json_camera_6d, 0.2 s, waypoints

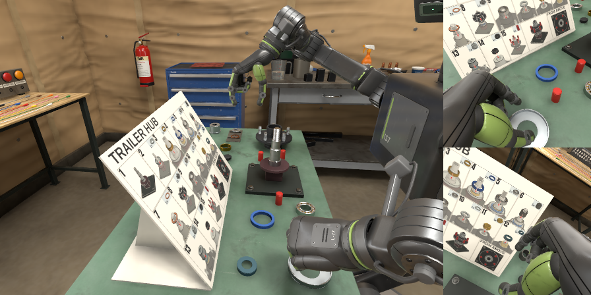R 68 -129 685, 0 97 25, -99 -2 11, 35, tips 15 11 125, 15 79 125, 6 44 74, -10 40 66, -21 39 59. L 160 179 447, 21 59 78, 92 16 -36, 27, tips 16 -18 126, 16 -76 129, 6 -43 71, -10 -40 63, -21 -39 57. Base. Camera 423, -2 -90 -43
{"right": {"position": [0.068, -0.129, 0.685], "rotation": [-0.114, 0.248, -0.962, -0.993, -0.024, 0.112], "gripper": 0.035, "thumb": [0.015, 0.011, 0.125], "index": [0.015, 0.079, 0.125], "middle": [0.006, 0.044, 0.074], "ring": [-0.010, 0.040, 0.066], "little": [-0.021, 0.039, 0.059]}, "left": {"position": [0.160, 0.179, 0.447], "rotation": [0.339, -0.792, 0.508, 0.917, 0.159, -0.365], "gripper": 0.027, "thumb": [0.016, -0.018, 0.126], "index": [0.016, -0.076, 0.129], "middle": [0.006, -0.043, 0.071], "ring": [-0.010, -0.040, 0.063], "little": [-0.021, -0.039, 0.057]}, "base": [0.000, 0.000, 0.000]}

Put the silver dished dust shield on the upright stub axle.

{"right": {"position": [0.058, -0.118, 0.734], "rotation": [-0.097, 0.190, -0.977, -0.995, -0.015, 0.096], "gripper": 0.023, "thumb": [0.015, 0.022, 0.124], "index": [0.016, 0.068, 0.124], "middle": [0.006, 0.043, 0.073], "ring": [-0.010, 0.040, 0.065], "little": [-0.021, 0.039, 0.058]}, "left": {"position": [0.160, 0.178, 0.447], "rotation": [0.340, -0.792, 0.508, 0.917, 0.160, -0.365], "gripper": 0.046, "thumb": [0.015, -0.003, 0.124], "index": [0.014, -0.094, 0.125], "middle": [0.006, -0.044, 0.074], "ring": [-0.010, -0.040, 0.064], "little": [-0.021, -0.039, 0.058]}, "base": [0.000, 0.000, 0.000]}
